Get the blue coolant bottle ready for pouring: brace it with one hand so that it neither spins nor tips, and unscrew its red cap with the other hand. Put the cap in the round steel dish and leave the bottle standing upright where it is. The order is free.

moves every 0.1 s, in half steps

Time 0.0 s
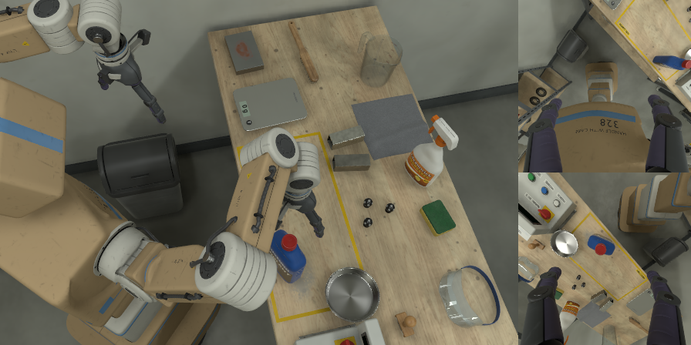C564 R519740342499600502416498554126t500426646i500574647e493667292 L437707392498600499585501448126t500575646i500426647e370663385

R496496499 L496498499
R499500496504496501500
R502508488510490499500
R507514479518486501500
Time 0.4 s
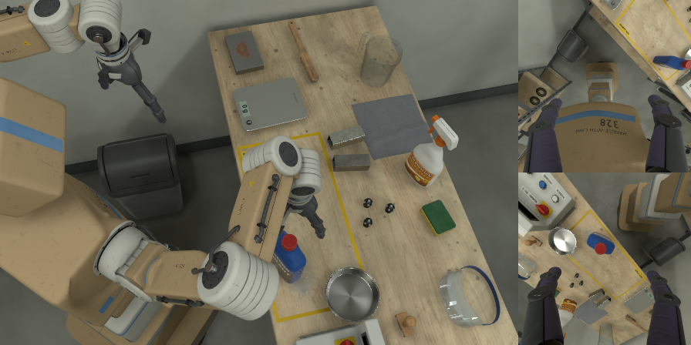C564 R520742341498600507413495550126t500426646i500574647e494669289 L437707392498600498585501448126t500575646i500426647e371663385

R512520475524482499500e508536430
R514522474526478500500e506542428
R514524474526476500500e506548430 L494498499
R516524474526476500500e503548436
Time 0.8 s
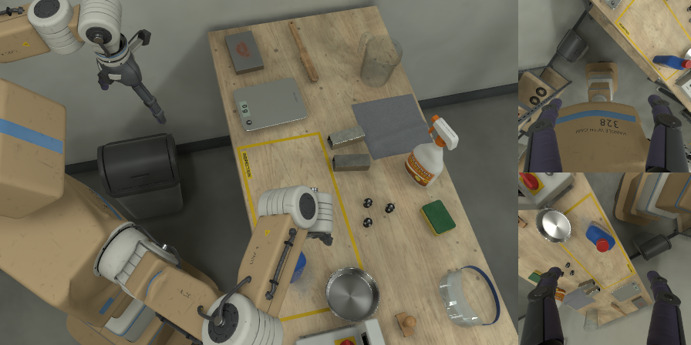C564 R523746336495597523407487536126t500426646i500574647e495678273 L437707392498600499585501448126t500575646i500426647e370663385

R518524474528476500500e500550441
R518524472528476500500
R516526472526478500500
R516526472526478500500
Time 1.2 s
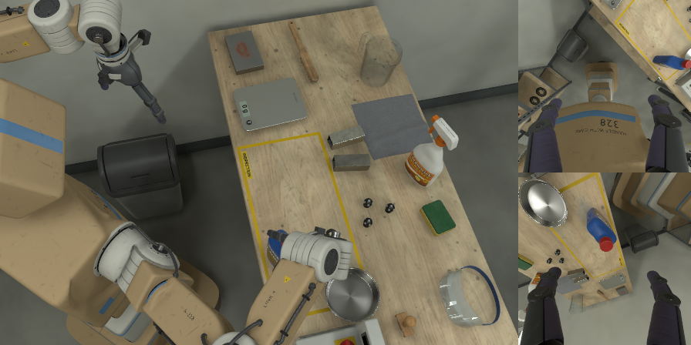C564 R527752331489590542403481515126t500426646i500574647e495689261 L437707392498600498585501448126t500575646i500426647e370663385

R516528474526476500500
R516528474526476500500
R514526474526478500500
R514526474528478500500
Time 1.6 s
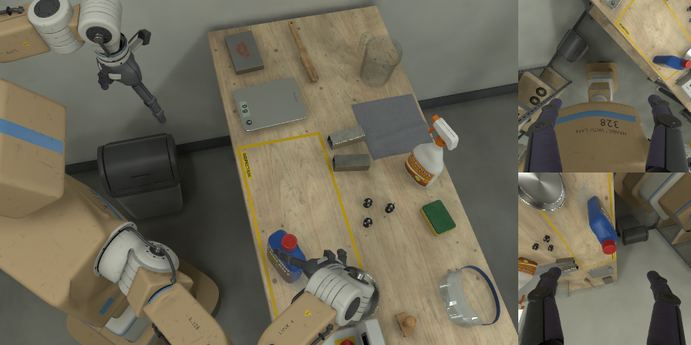C564 R532759325478578558403479492126t500426646i500574647e495697256 L437707392498600498585501448126t500575646i500426647e370663386

R516528474528476500500
R518528474528476500500
R518528476526476500500
R518530476528476500500
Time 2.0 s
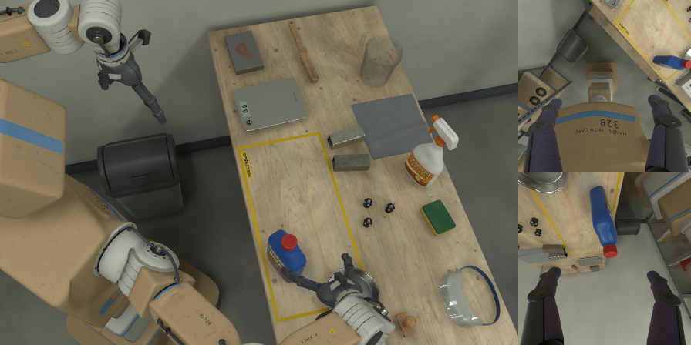C564 R535764321468567567406482472126t500426646i500574647e500701258 L437707392498600499585501448126t500575646i500426647e370663386

R517534478528478500500
R515542480528478500500
R510554483528478500500
R503562490526478500500
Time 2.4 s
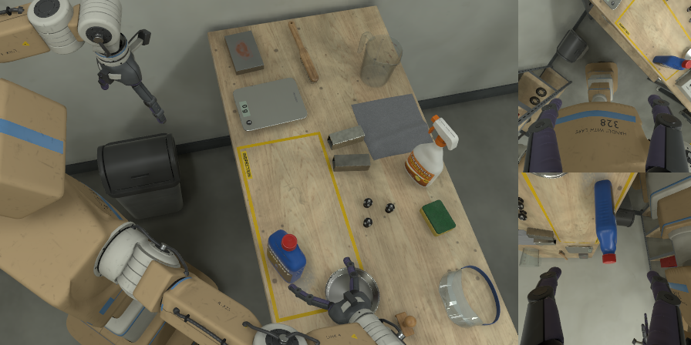C564 R539775316454549574413490452126t500426646i500574647e509709266 L437707392498600499585501448126t500575646i500426647e370662385

R498568498524480499500
R494564501520482499500
R494556501518486499500
R492536501510492499500
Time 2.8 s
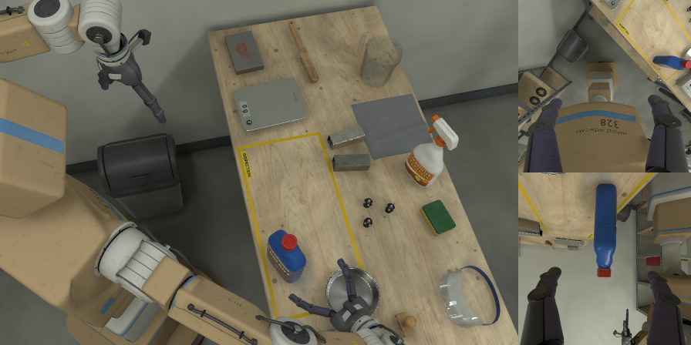C564 R539787316444539573420498440126t500426646i500574647e514725271 L437707392498600499585501448126t500575646i500426647e370662385

R492514499
R494498501
hold
hold
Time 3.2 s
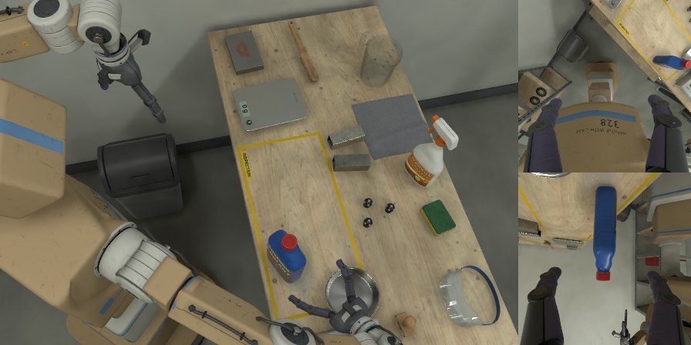C564 R539790316444539573420498440126t500426646i500574647e514729271 L437707392498600499585501448126t500575646i500426647e370662385

R487502508
R477512523502500500500
R466520538
R456528550t500501500i500499500
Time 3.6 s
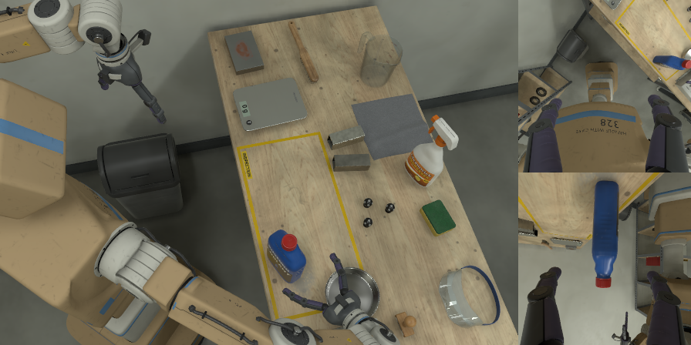C564 R535794322443537573420499439126t500426646i500574647e514729272 L437707392498600499585501448126t500575646i500426647e370662385

R451534558t500505500i500495500
R450538564t500506500i500494500
R453534558t500512500i500489500e501526506
R459528549t500506502i500494502e499528506
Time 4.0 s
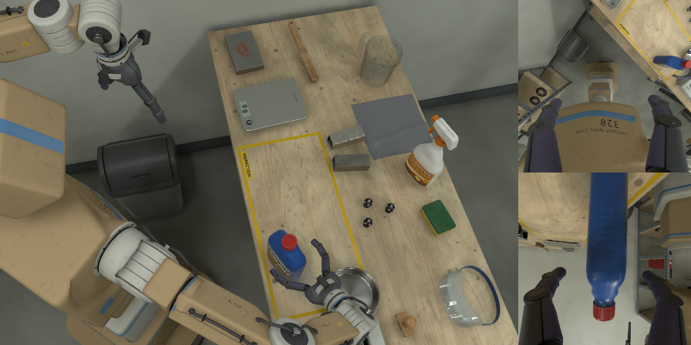C564 R526802335443537574420499439112t500435646i500564647e514732272 L437707392498600499585501448126t500575646i500426647e370663385

R467520536t500513503i500478504e497522504
R474514525t500505499i500492499e496516501
R484506516t500505498e498510502
Rt500503498i500500497e498504502
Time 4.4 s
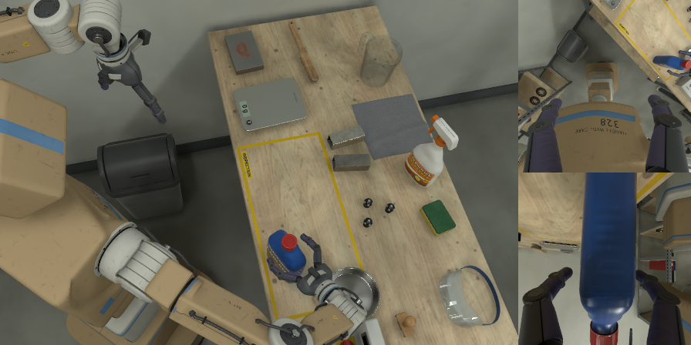C564 R522806340443538573421499439094t500443646i500554647e514736273 L437707392498600499585501448126t500575646i500426647e370663385

Ri500502499
Rt500513501i500476499
Rt500503500i500496500
Rt500502499i500496499
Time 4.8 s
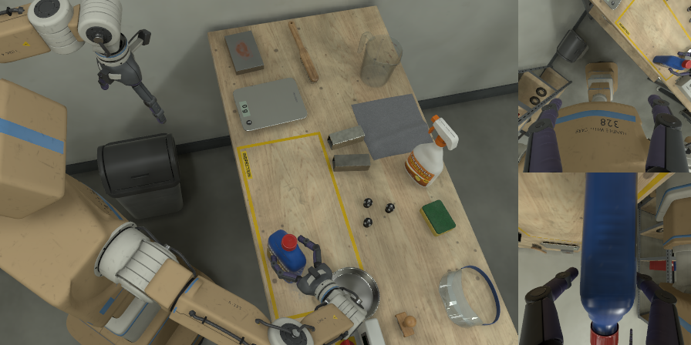C564 R523806340444538573420499439075t500451647i500543647e514736273 L437707392498600499585501448126t500575646i500426647e370663385

R492494499t500499499i500495500
Ri500495500
Rt500504500i500495500
Rt500506500i500495500
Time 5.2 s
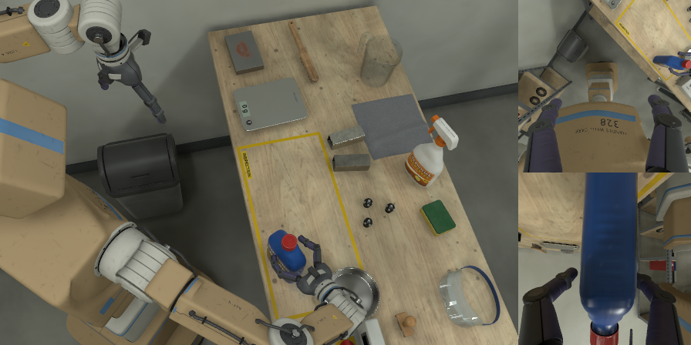C564 R522805340444538573420499439071t500452646i500540647e514736273 L437707392498600499585501448126t500575646i500426647e370663385

Ri500495500
Rt500504500i500495500
Rt500505500i500500499
Rt500505500i500501500
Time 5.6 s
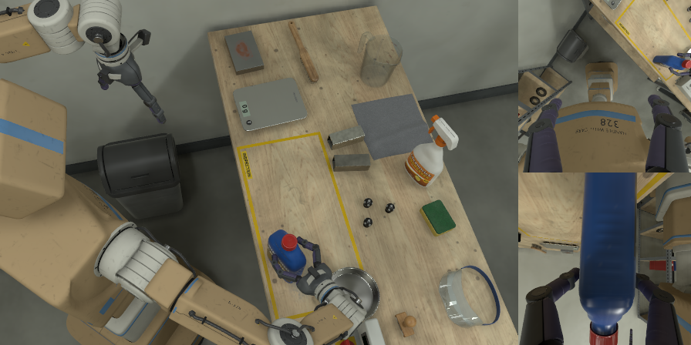C564 R522805340444538573420499439063t500458646i500537647e514736273 L437707392498600499585501448126t500575646i500426647e370663385

Rt500505500
Rt500505500
Rt500505500
Rt500505500
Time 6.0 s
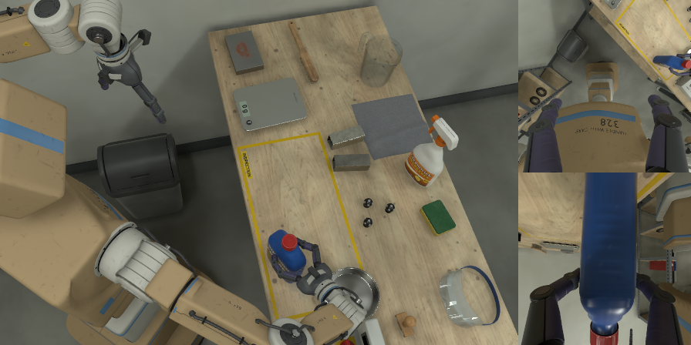C564 R522805340444538573420499439058t500464646i500539647e514736273 L437707392498600499585501448126t500575646i500426647e370663385

Rt500505500
Rt500505500
Rt500504499i500493499
Rt500518495i500471493
Rt500531488i500454482 L494498499
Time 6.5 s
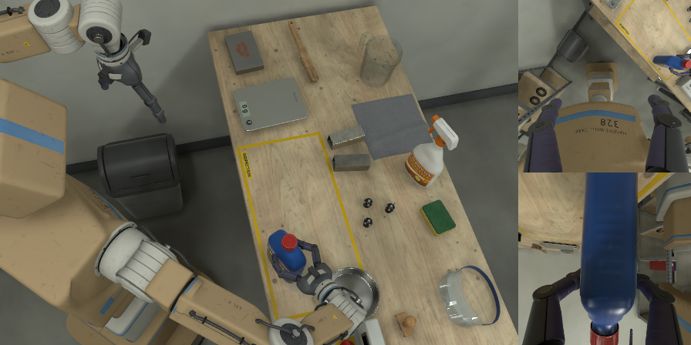C564 R522805340444538573420499439052t500468646i500537647e514736273 L437707392498600499585501448126t500575646i500426647e370663385

Rt500536485i500448476
Rt500538484i500448475
R494494497500502500500 Lt500499500i500501500
R495486495 L494502501500504500500t500497501i500505502
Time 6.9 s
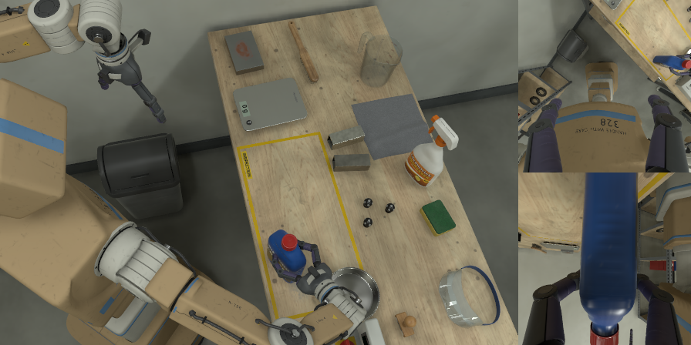C564 R522806340444538573420499440050t500469645i500535646e514736272 L437707392498600499585501448126t500575646i500426647e370663385

R495470495 L491508507500512500500t500490503i500515504
R494452501 L490514513500518498500t500495502i500507503
R492438503 L488518516500522498500t500485503i500523504
R485428504 L485520518500524500500t500500499i500501500
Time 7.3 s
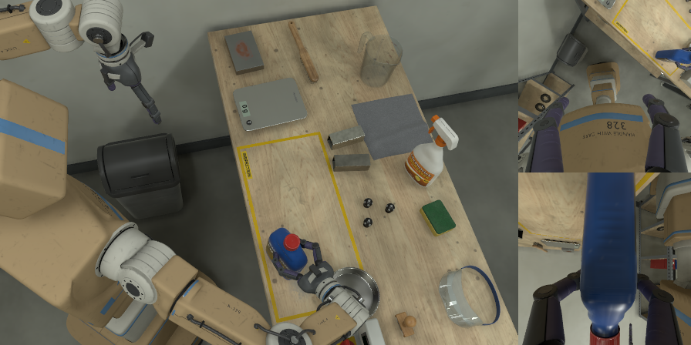C564 R523800340444538574420498440050t500469645i500536646e512735270 L436710395498600499579501438111t500566649i500438650e368662387

R475414519 L483526520500530500500t500488502i500520502
R460412537 L483530522500534498500t500504497i500490495
R443432559 L482530524500536498500t500503497
R431456575502496500500 L484530526500536500500t500499498i500495498
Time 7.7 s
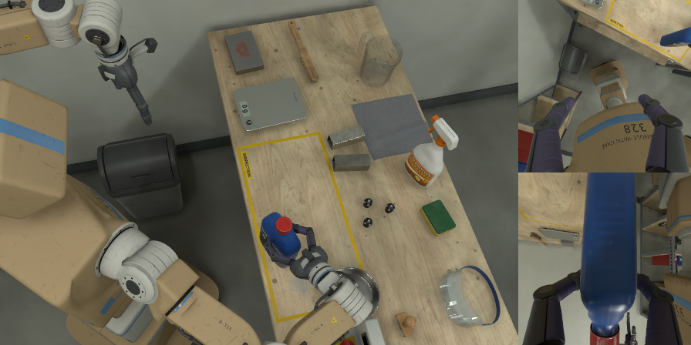C564 R517786346445539574419498441050t500469645i500536646e508743265 L434715399498600499565501424099t500561649i500445650e366660388

R428478583 L486530526500536500500t500483500i500520500
R427486587 L486534526500536500500t500495500i500502500
R429492585 L484532524500534498500t500494500i500508500
R425494584 L483532522500536498500t500507498i500490497
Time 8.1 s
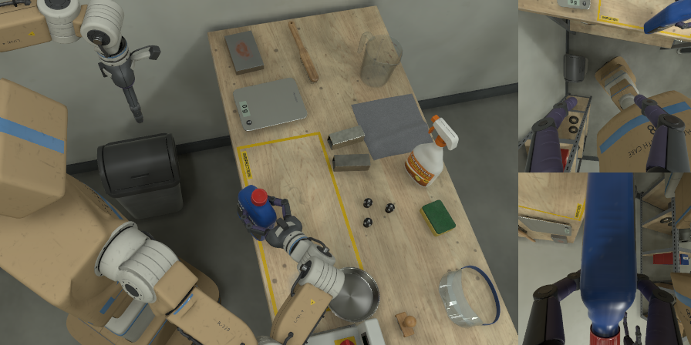C564 R501784365443539573421498439050t500469645i500536646e506752269 L432724405498600500539500408090t500554647i500448649e365660389

R422492582 L482530524500536500500t500505499
R420488579 L482528524502534500500t500503499i500495498
R418486577 L484530526502534498500i500499499
R416486577 L484530526500536498500t500496500i500501500
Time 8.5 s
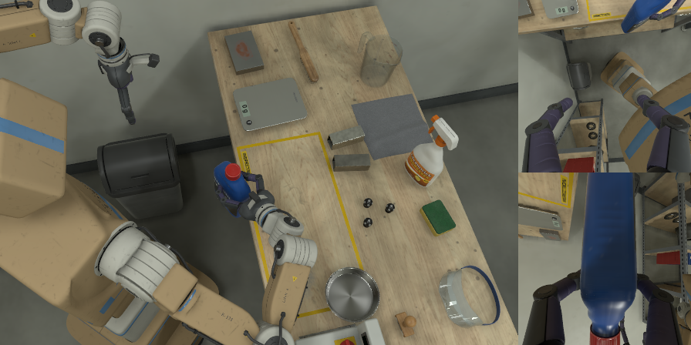C564 R484784382443539573421498439050t500469645i500536646e507761278 L430730410498600501514501401098t500557646i500443647e365660388

R415488573502500500500 L482532526500536500500t500492500i500507501
R418490565e487550575 L482530526502536500500t500496500i500505500
R414492564502498500500 L484530524502536500500t500490500i500517500
R410490564 L484530524502536500500t500499500i500503500
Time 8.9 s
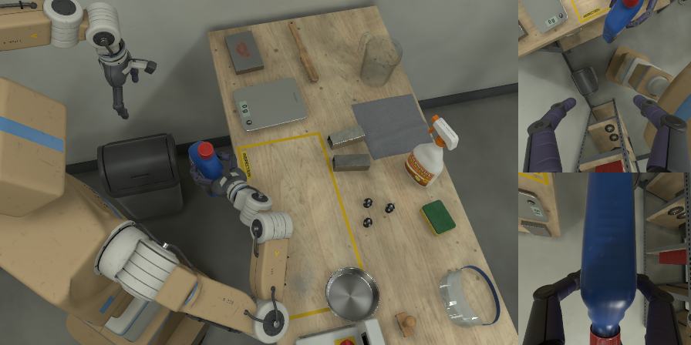C564 R469784395443539572421498439050t500469645i500536646e504771294 L428737415498600501490501400087t500552646i500448647e365660391

R406490563 L484532524500536500500
R402490561 L482532524500536500500t500502500i500503500
R401492559 L484532524502536498500t500494500i500515499
R401492557 L485530522502534498500t500497500i500502500
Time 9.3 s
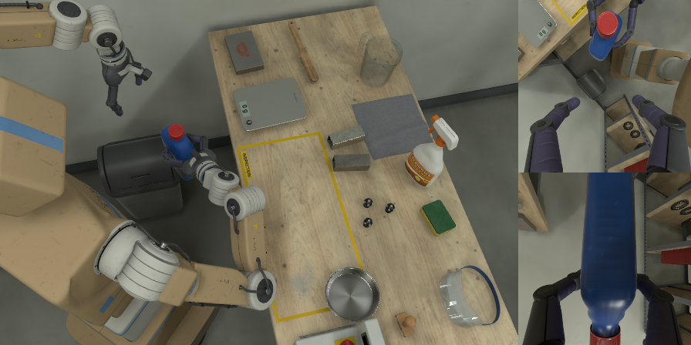C564 R449784408442539572421498438050t500469645i500536646e498780312 L425744421498600501464500407080t500550646i500454647e365661396

R406492551 L487526520500530500500t500497500i500502500
R413492546502498500500 L488520516500526500500t500498500i500496500
R422494539 L490516513502522500500
R435492533 L491510509502516500500t500499500i500502500
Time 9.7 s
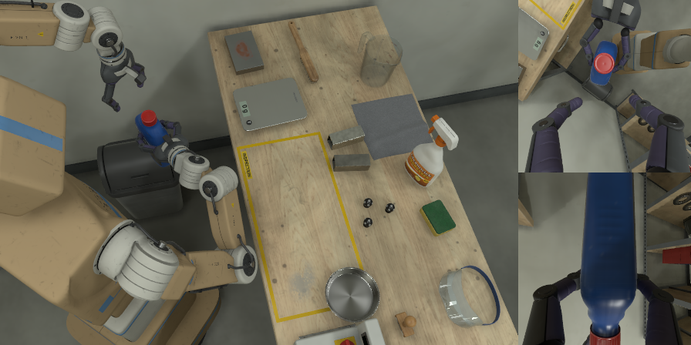C564 R431785419442538572422498437050t500469645i500536646e487784326 L423750425499600501445501416071t500545646i500458647e365662399

R452492523 L493504503t500499500i500499500
R467492516
R483494506
R494494501
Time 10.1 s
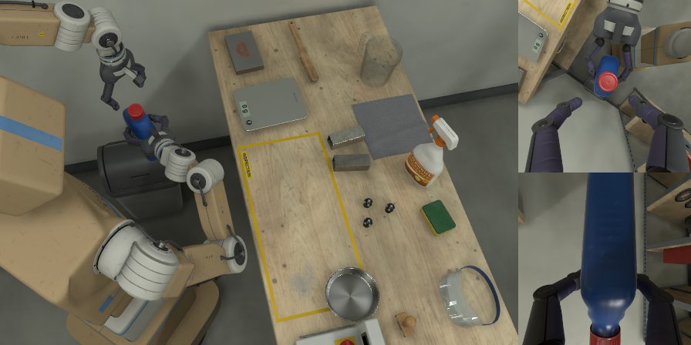C564 R422785424442538572422499437050t500469645i500536646e482785331 L422751426499600502441501419070t500544646i500458647e365662400

hold
hold
hold
hold
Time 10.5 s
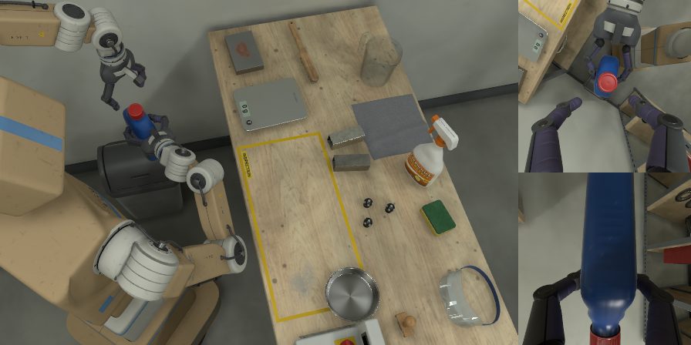C564 R422785424442538572422499437050t500469645i500536646e482785331 L422751426499600502441501419070t500544646i500457647e365662400

R496492497 L496496497
R495490495 L494496497
hold
L496496497
